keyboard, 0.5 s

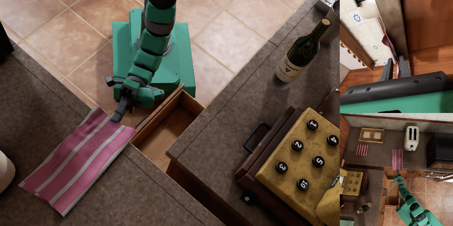R -48 977 420, -38 -11 -92, -4 99 -10, 18. Camera 1874, 11 90 42, 99 -12 0

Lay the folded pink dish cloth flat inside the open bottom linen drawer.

> d1 r15 w2 x18
